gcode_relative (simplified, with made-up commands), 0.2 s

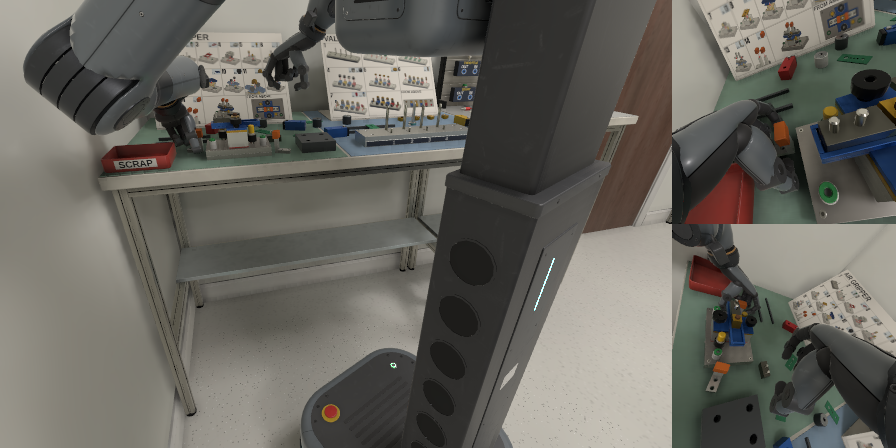R 510 -29 987, 1 1 -100, 89 46 1, 21, tips 17 21 108, 26 72 109, 6 44 75, -13 40 67. L 594 195 850, -11 -24 -96, -98 18 7, 23, tips 18 -19 108, 27 -75 109, 6 -44 75, -13 -41 66. Base. Camera -278 454 1104, 68 -55 -48, -63 -78 1

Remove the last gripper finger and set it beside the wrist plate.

T1 G91 G1 X0.0 Y0.0 Z0.0 A0.0 B0.0 C0.0 S20.4
T2 G91 G1 X0.1 Y0.1 Z13.5 A0.0 B0.0 C0.0 S24.3
